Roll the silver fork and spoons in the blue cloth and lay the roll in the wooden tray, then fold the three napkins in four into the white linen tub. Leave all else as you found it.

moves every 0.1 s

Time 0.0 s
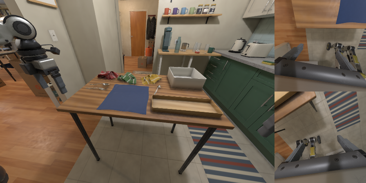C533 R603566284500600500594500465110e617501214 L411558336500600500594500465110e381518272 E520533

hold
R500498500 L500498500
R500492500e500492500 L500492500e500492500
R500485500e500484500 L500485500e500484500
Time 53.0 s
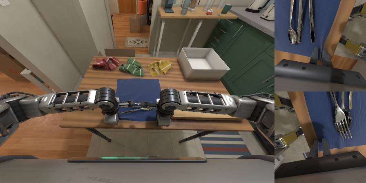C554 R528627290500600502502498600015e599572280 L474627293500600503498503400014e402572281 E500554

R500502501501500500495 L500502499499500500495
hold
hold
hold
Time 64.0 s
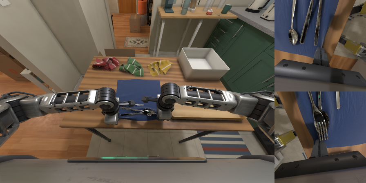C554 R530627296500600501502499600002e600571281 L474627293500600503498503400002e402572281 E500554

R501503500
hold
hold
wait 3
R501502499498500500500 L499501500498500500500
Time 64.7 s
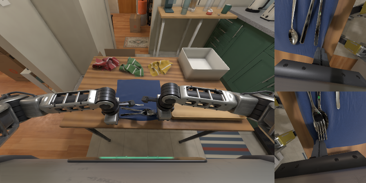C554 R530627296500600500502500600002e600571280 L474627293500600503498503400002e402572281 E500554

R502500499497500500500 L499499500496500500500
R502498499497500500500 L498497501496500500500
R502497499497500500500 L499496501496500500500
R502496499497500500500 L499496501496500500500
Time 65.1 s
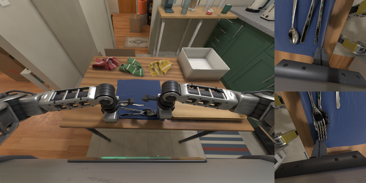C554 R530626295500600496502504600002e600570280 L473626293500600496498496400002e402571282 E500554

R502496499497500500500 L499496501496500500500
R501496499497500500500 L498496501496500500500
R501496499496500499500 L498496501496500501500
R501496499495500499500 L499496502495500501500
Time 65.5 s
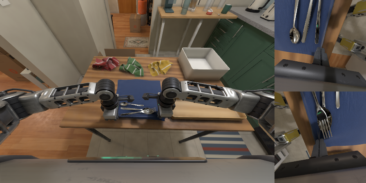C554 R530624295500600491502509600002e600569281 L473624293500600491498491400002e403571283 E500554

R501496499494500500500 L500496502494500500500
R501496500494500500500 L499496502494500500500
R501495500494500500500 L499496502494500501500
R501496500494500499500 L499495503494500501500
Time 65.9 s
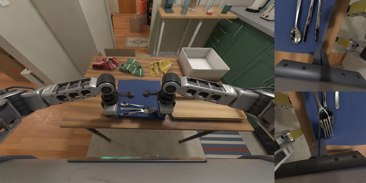C554 R530622295499598482502518598002e600569282 L473622294500598482498482402002e404570284 E500554

R501496501494500499500 L500495503495500500500
R501496501494500500500 L499496503495500500500
R501495501494500500500 L499496503494500501500
R501495502494500499500 L499496504494500501500
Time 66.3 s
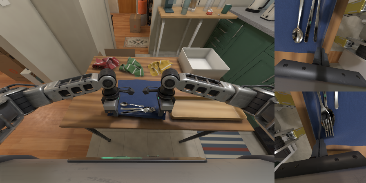C554 R530620295499596473502527596002e598568284 L473620295500596474498474404002e405569286 E500554

R501496502494500499500 L499496505494500500500
R500496502494500500500 L499496505494500500500
R501496502495500500500 L499496505494500501500
R501497502 L500497503
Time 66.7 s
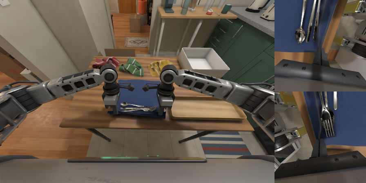C554 R530618296499594466502534594002e597568285 L473618297500594465498465406002e407569287 E500554

hold
R501500500499499500500
hold
hold
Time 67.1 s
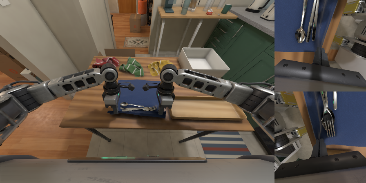C554 R530618296499594465502535594002e597568285 L473618297500594465498465406002e407568288 E500554

R501500499500500499500
R501498499 L499498500499500500500
R501493500498500499500 L499494501498500500500
R501489502496500500500 L499490502497500501500
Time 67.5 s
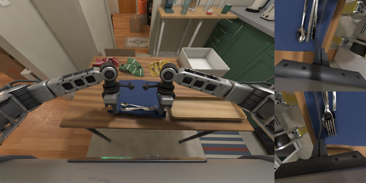C554 R530616296499593464502536593002e596567286 L473616298500593464498464407002e407568288 E500554

R501488502496500500500e498492506 L499488503496500501500e502492507
R501489502496500499500e498489508 L499489503496500500500e501489507
R501490503496500499500e498489508 L499490503496500500500e501489507
R500491504496499500500e498490507 L499491504496500501500e502490507
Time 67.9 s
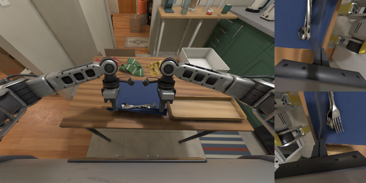C554 R530612298499591459502541591002e596564288 L473612299500591458498458409002e408564291 E500554

R501492504496499500500e498491507 L499492504496500501500e502490507
R501493504496500499500e497491507 L499494504496500500500e502491506
R501494505496500499500e497492506 L499495505496501500500e503491506
R501495505496500499500e496493506 L499495506496501501500e504491506
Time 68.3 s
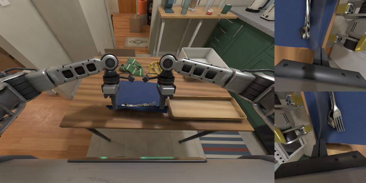C554 R530609300499589453502547588002e595560291 L473609301499588453498453412002e409561294 E500554

R501497505496500500500e496496505 L499497506496500501500e504492506
R501498506496500500500e496497504 L499498506496500500500e504493505
R501499506495499499500e494496505 L499499506496500500500e505494505
R501501507495499499500e494495506 L499500507496500501500e506495506
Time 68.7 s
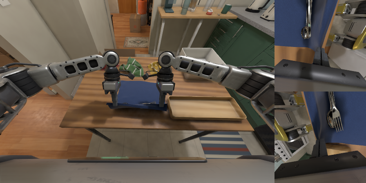C554 R530608302499585448502552585002e593558293 L473608304499585448498448415002e411558296 E500554

R501502508495500500500e494495506 L499502509495500501500e508498506
R501502510496500500500e493496506 L500502510495500500500e509499505
R501502510496500500500 L500502510495500500500e510497506
R501502510495500499500 L500503510495500501500e510496506
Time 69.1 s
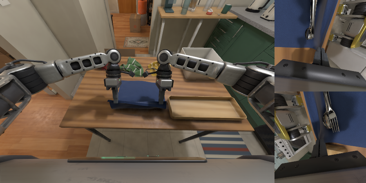C554 R531609306499582442502558582002e590557296 L474609308499581442499442419002e415556298 E500554

R501503511495499499500e489498507 L499504511496500501500e511496506
R500504510495499500500e489496507 L499504511496501500500e511496506
R500504509496500500500e490496506 L499503509495501500500e511496506
R501504508496500500500e490497505 L500504508496500500500e511497506
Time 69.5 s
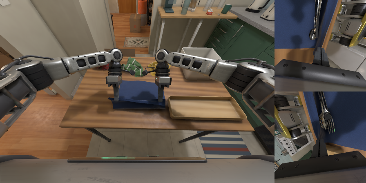C554 R530610310499577437502563577002e585556298 L473610312499577436498436423002e419555301 E500554

R501504508497500500500 L500505508497500501500e510497504
R501505507498500499500 L500505507498500501500e509497504
R501505506498500499500 L499505507498500500500
R501506506498500500500 L499506507
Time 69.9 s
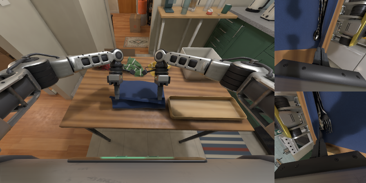C554 R531612313499575434503566575002e581556300 L474612315499575434499434425002e423554303 E500554

R500507506498500500500 L500507506498500500500
R500507506498499500500 L500507505
R501507506498499500500 L499507505498500501500
R501508505 L499508506498500500500
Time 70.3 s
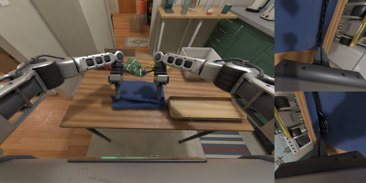C554 R531615316499573432502568573002e577557301 L474615317499573431499431427002e427556303 E500554

R501509505499500499500 L500509505498500500500
R501509504498500500500 L499509504
R501509503498500500500 L499509504498501501500
R500508503498500500500 L499508503
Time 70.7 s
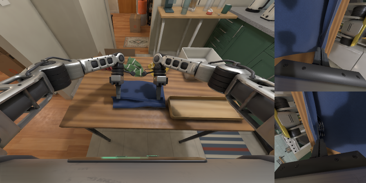C554 R531619318499571430502570571002e574559301 L474619319498571429499429429002e432558303 E500554

L500504501499500500500
hold
hold
R501500500
hold
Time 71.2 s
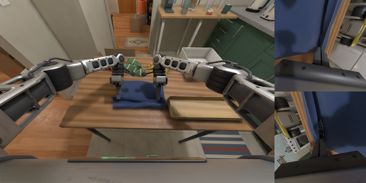C554 R531620318499571429502571571002e572560301 L474620319499571429499429429002e433558303 E500554

R500501502501500500500 L499502503501500500500
R500504506502500500500 L499504506502500500500
R501505508503499499500 L500505507503500501500
R501505508504499499500 L500505507503501501500
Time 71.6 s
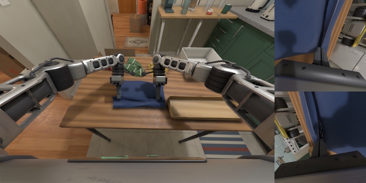C554 R531621320499572431502569572002e571560302 L474621321499572431499431428002e434558304 E500554

R500504507504500500500 L500504507504501500500
R500504506503500500500 L500503507504500500500
R500504505503500500500 L500503506503500500500
R500503504504500500500 L500503504503500500500
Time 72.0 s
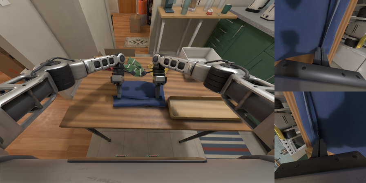C554 R531622322499575434502566575002e570560302 L474623324499575434499434425002e436558304 E500554

R501502503504500500500 L500502503504500500500
R501501502503500500500 L500501502504500500500
R500501502502500500500
R500501501
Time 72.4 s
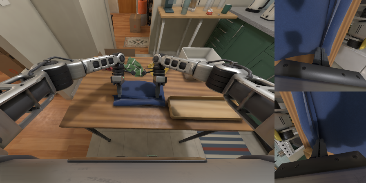C554 R531623324499579439502561579002e572559302 L474623325499579438499438421002e434558304 E500554

hold
hold
hold
R500500500500500500514 L500500501500500500514
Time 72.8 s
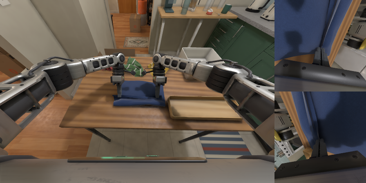C554 R531623324499579439502561579002e572559302 L474623325499579438499438421002e434558304 E500554

R500499500500500500513 L500500501500500500513
R500498500 L500498501
R500497501500499500507 L500497501500500500507
R500497501 L500497501
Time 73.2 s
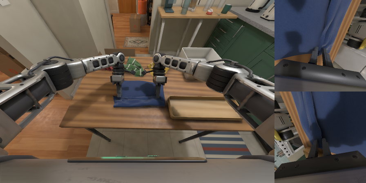C554 R531623324499579439501561579022e572559302 L474623325499579438499438421022e434557304 E500554

R499496502 L500497502501500500500
R499494504502500500500 L500494504503500500500
R499492506505500500500 L501492507505500500500
R500489509506500500500 L501489509506500500500
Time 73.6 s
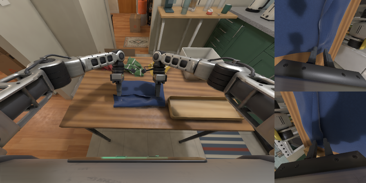C554 R531620326500581441501559581022e573557302 L474620327499581442499442419022e433556304 E500554

R500487511506500500500 L501487510506500500500
R499487509506500500500e506488502 L500487509506500500500e493487502
R499488507507500500512 L501488507507500499512
R498490503509500500500 L502490503509500499500
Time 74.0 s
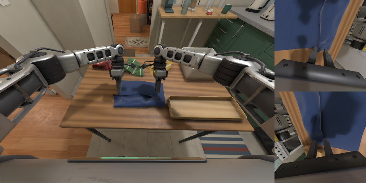C554 R530615329500586450501550586027e576553303 L474615331499587450498450413024e429551305 E500554

R497492499511500500519 L502492500511500500522
R495493495513500500500 L503493495512500500500
R494494492513500500512 L504493491513500500512
R493494488513500500500 L505494487513500500500
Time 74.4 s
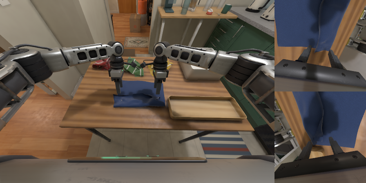C554 R528612328500594466501534594058e583550301 L476612329499594466498466406058e421548303 E500554

R492494484512500500512 L506495484513500500512
R490495480512500500500 L507496480512500500500
R490496480512500500500 L506496479511500499500
R494498487507500500500 L504497486507500499500
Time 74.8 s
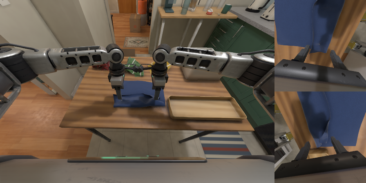C554 R524610320500599484501516599070e589549298 L478610321500599484498484401070e413546301 E500554

R498499495
hold
hold
R493505495503500500503e497498502 L506505494502500500503
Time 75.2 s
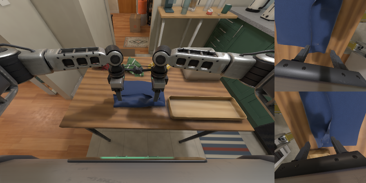C554 R524609319500599486501514599070e590549298 L479610320500599487498487401070e412546300 E500554

R486510491505500500507e495502502 L511510490505500500507
R484512491506500500500 L513512489506500500500
R487512492506501500500 L511511490506500500510
R490511494506501500500 L508511493506500500500
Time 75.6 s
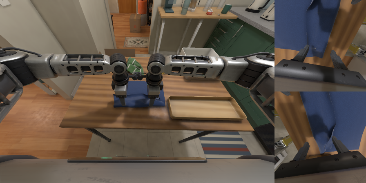C554 R518614315500600494502506600077e587551299 L483614316500600495498495400080e415548301 E500554

R494511496506500500500 L505511496505500500500e503502501
R497512498 L503512498503500500500
R499513500501500500506 L501512500
R500514500 L500513500
